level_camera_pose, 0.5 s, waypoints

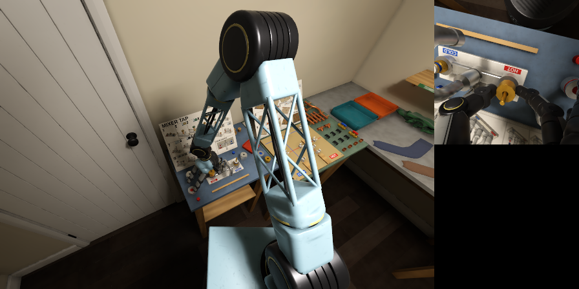R -32 842 498, 13 99 10, -77 16 -61, 32, tips 0 -30 176, 30 124 157, 0 26 180, -30 125 157. Base. Camera 906, 0 77 64, 100 0 0
R492711374513599510423516439032t500500500i500500500m500500500r500500500 B500500500

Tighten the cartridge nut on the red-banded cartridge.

R492710375507600497410507543017t500511496m500490498r500501500
